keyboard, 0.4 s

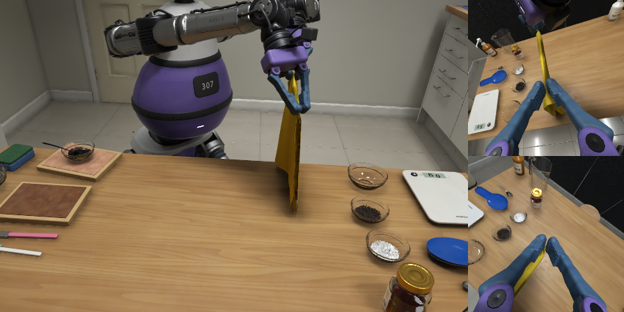R 139 311 693, 29 70 -65, -92 1 -39, 2. L 152 308 884, -6 57 -82, -100 0 7, 3. Camera 1356, 1 53 85, 100 -2 0

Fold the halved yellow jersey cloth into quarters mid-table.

R> a48 f26 w3 i10 e11 j3 z2 L> a46 f25 w2 k3 z2
